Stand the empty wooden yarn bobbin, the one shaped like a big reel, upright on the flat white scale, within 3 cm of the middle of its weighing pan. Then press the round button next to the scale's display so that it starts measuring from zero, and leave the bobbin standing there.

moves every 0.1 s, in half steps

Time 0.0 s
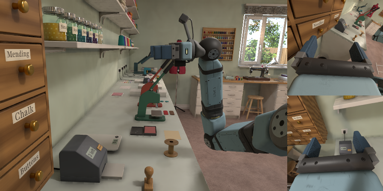C513 R507505421400507494493499600094e579592458 L469558281463507593591486538094e521553144

hold
R503512507499504497500
R508528517495510492500
R514546527494516487500
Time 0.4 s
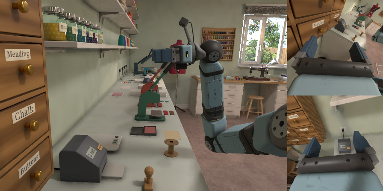C513 R508509424401511498499501600094e580594457 L469558280463507593591486538094e521553144

R517560537493522481500
R520566540490524478500
R521564539490526475500
R519562538490528475500
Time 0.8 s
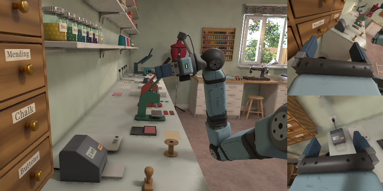C513 R512523432405528515518507598094e584602454 L469558281463507593591486538094e521553144

R520560536490528475500
R521560534490528475500
R521558534491528476500e538504500
R519558533491528476500e559490508
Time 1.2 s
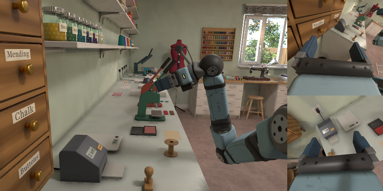C513 R517537440417546532540509591094e591604452 L468558281463507593591486538094e521553144

R519558533489528477500e574478513
R521558534489528477500e579472513
R523558535490526475500e575468511
R523562535490526475500e572466509
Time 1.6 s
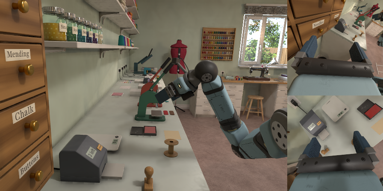C513 R522550448435563542559507580094e607599455 L469558281463507593591486538094e521553144

R525564536491528476500e570464508
R525568539490526478500e573462503
R527574540490526478500e568468497
R529582544493518484500e577484482
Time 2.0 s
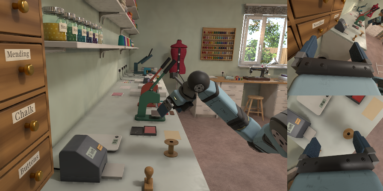C513 R527566457455575549574501567094e623592455 L469558281463507593591486538094e521553144

R529586551497508493500e581514461
R529588551e573536446
R527584547e563540445
R522570540
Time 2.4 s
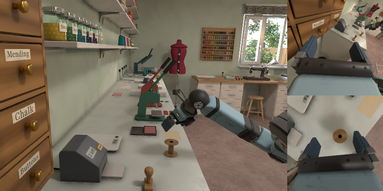C513 R534585468457576549575500566094e639597445 L469558281463507593591486538094e521553144

R517552529e527532460
R509530515e508528472
R504512505e500516488
Re498504499
